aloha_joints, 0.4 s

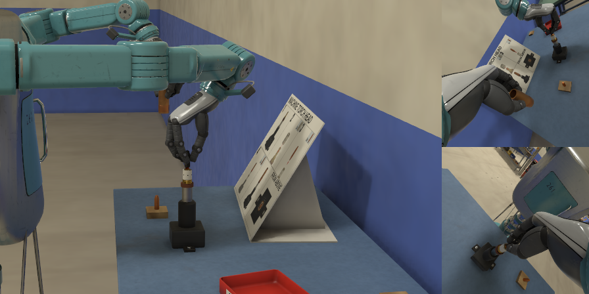R joints 95 -9 -93 41 117 -115 -136, 453 -2 192, 0 1 -100, -98 -19 0, 2, tips 16 37 124, 24 53 125, 6 55 125. L joints 130 86 -112 119 100 -62 -4, 425 335 279, 1 0 -100, -79 61 0, 18, tips 15 -30 124, 24 -63 125, 7 -63 124. Torso joints 328. Base. Camera 303 -1497 545, 14 97 -22, 99 -14 2
[2.277, 1.492, -1.958, 2.080, 1.751, -1.084, -0.076, 0.19, 0.015, -0.030, 0.124, 0.024, -0.063, 0.125, 0.007, -0.063, 0.124, 1.666, -0.157, -1.629, 0.724, 2.041, -2.002, -2.370, 0.02, 0.016, 0.037, 0.124, 0.024, 0.053, 0.125, 0.006, 0.055, 0.125, 0.328, 0.000, 0.000, 0.000]

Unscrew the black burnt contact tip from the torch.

[2.277, 1.493, -1.958, 2.079, 1.752, -1.084, -0.078, 0.03, 0.018, -0.056, 0.114, 0.021, -0.049, 0.120, 0.006, -0.050, 0.117, 1.663, -0.164, -1.628, 0.712, 2.046, -2.003, -2.348, 0.03, 0.015, 0.036, 0.124, 0.024, 0.054, 0.125, 0.006, 0.056, 0.125, 0.328, 0.000, 0.000, 0.000]
